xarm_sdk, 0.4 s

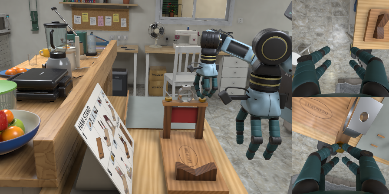R 399 -68 228, 0 0 -100, 41 -91 0, 6, tips 19 -11 131, 19 11 131, -19 11 131, -19 -11 131. L 401 468 281, 0 0 -100, 2 -100 0, 46, tips 19 31 131, 19 -31 131, -19 -31 131, -19 31 131. Base. Camera 646 1018 573, -1 -95 -32, -100 0 3
right.set_servo_cartesian([398.7, -68.0, 228.1, 179.9, 0.1, 23.9])
right.set_gripper_position(44)
right.move_thumb(18.7, -10.9, 130.8)
right.move_index(18.6, 11.1, 131.3)
right.move_middle(-18.6, 10.8, 131.2)
right.move_ring(-18.6, -10.8, 131.0)
left.set_servo_cartesian([400.7, 468.3, 281.2, 179.9, -0.3, 1.2])
left.set_gripper_position(350)
left.move_thumb(18.6, 31.0, 130.8)
left.move_index(18.6, -31.1, 131.3)
left.move_middle(-18.6, -31.0, 130.9)
left.move_ring(-18.6, 30.8, 130.9)
base.move(0.0, 0.0, 0.0)

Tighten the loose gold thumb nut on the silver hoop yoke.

right.set_servo_cartesian([407.5, -63.9, 225.4, 179.9, 0.1, 23.2])
right.set_gripper_position(47)
right.move_thumb(18.3, -11.7, 131.7)
right.move_index(18.6, 11.7, 132.1)
right.move_middle(-18.6, 10.7, 131.5)
right.move_ring(-18.6, -10.7, 131.7)
left.set_servo_cartesian([400.7, 468.3, 281.2, 179.9, -0.2, 1.2])
left.set_gripper_position(348)
left.move_thumb(18.6, 31.1, 130.7)
left.move_index(18.6, -31.2, 131.2)
left.move_middle(-18.6, -31.2, 130.8)
